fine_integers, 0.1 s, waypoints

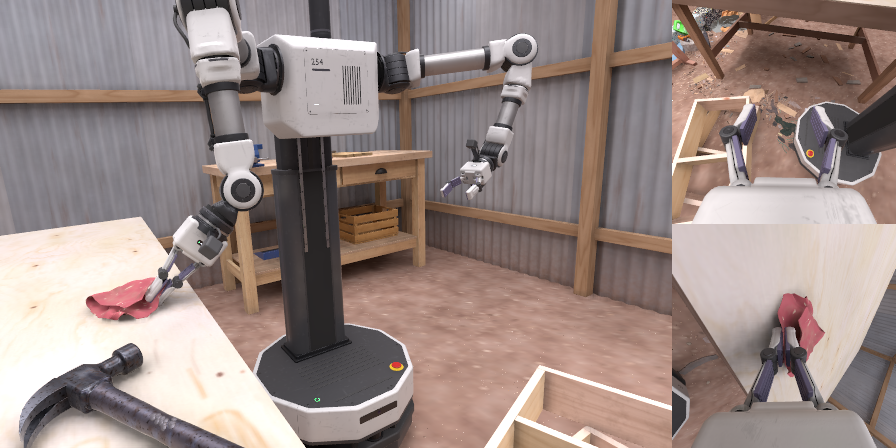R 460 -562 798, -7 -70 -71, -6 -70 71, 2. L 340 253 852, 15 -89 -43, -99 -17 0, 70. Camera 1146 -615 1035, -84 49 -22, 51 86 -6
45953,-56194,79761,23535,-1007,-553,162,33980,25296,85233,16794,-14139,10624,7005

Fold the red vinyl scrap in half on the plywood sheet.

46054,-56164,79734,23624,-1012,-505,146,33920,25279,85153,16686,-14140,10707,7006
